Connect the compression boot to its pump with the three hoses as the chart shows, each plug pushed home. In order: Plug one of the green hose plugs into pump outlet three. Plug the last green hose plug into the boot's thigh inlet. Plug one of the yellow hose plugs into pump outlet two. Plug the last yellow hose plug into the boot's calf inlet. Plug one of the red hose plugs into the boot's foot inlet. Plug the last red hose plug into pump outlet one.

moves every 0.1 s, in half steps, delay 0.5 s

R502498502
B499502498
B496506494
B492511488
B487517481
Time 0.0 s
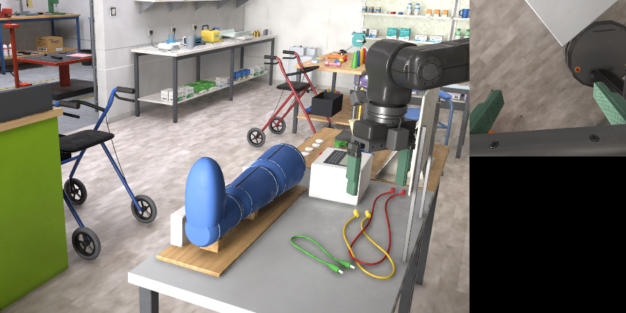C519 R565595475500600500588500548110e654511487

B483524474
B480530469
B477534464
B474539458
R502500500 B471543453
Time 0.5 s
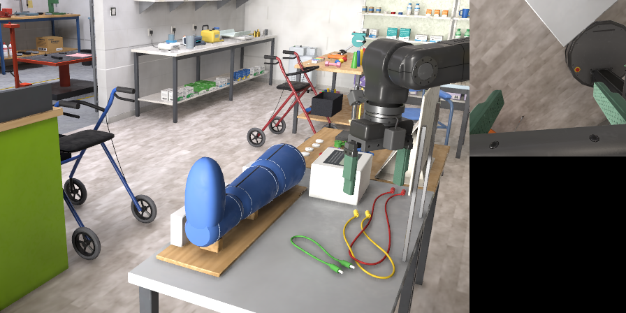C519 R563595474500600500589500545110e651511483

B468547449
B466551446
B465554443
B463557440
B462558438
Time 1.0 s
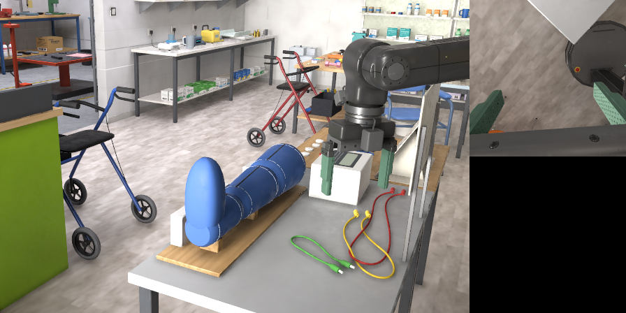C519 R552595471500600500595500531110e640511467

B461559437
B461560437
B461561437
B462560437
B463558438
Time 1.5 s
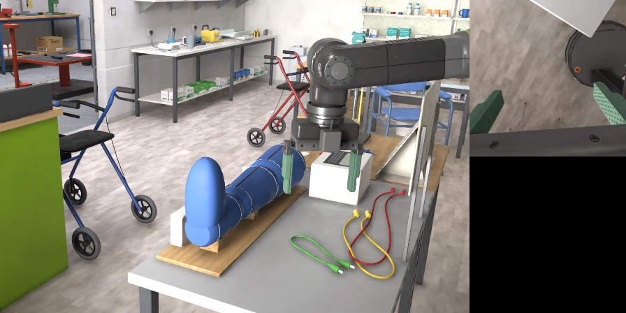C519 R534595470501600500600499510110e620511446

B464556441
B465553444
B466550447
B469546450
B472542454
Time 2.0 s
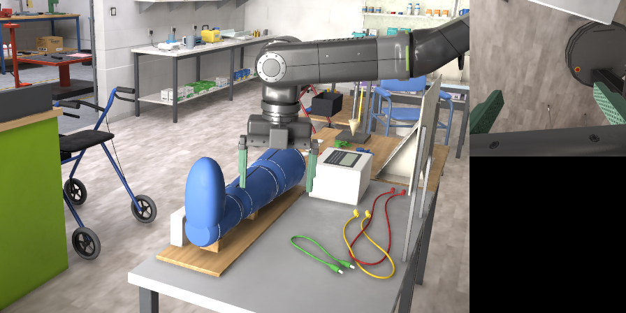C519 R514595473501600500599499486110e592511429

B475538459
B477533465
B480528470
B484522476
B489516482
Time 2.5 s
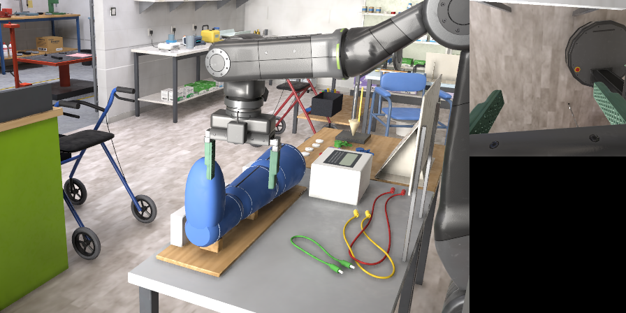C519 R500595478501600500594499466110e568511421

B493511489
B497505495
B498503498
B498505497
B496510495
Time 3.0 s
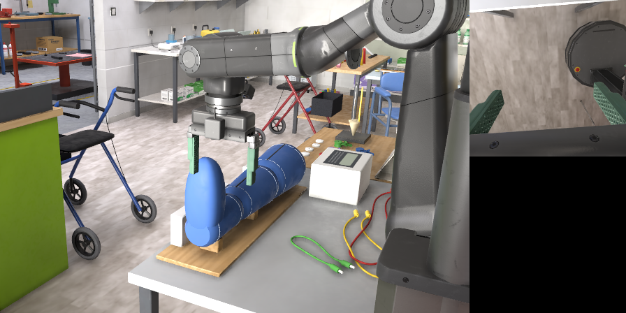C519 R492595483501600500590499456110e554511418

B494515492
B492520490
B491525487
B489529485
B488533483
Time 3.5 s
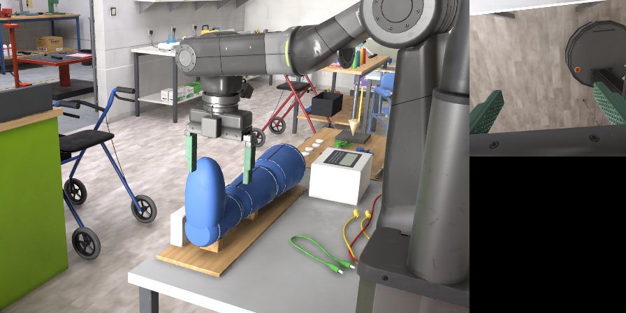C519 R491595484500600500589500455110e550511418

B486538481
B485542479
B483545477
B482548475
B481552473
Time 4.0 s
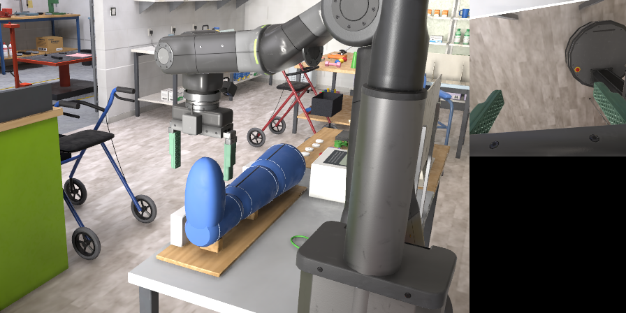C519 R480595489500600500587500450110e536511421

B480556472
B479558470
B478561469
B478563468
B477565467
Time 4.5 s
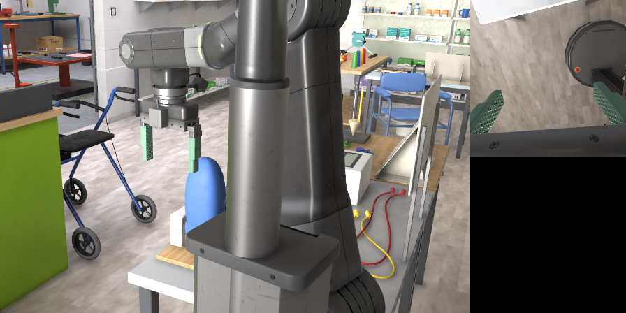C519 R465595499500600500583500444110e518511425

B476566466
B476568465
B476569465
B475570465
B475570464
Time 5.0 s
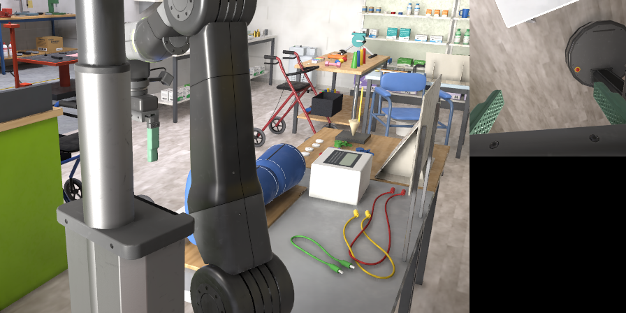C519 R441595517500600500574499433110e482511438

B475570464
B475569465
B476569465
B476568465
B476567466
